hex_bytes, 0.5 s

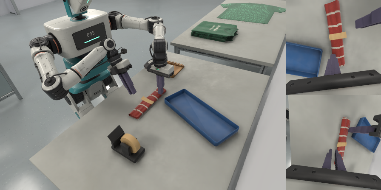R -101 596 765, 37 89 -27, 71 -46 -54, 12. L 46 624 788, 0 100 1, -80 0 60, 0. Base. Camera 659, -5 63 77, 100 8 0

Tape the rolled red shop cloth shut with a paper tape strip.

5667A46779968047EDE709118267E0800800800FFF800800800
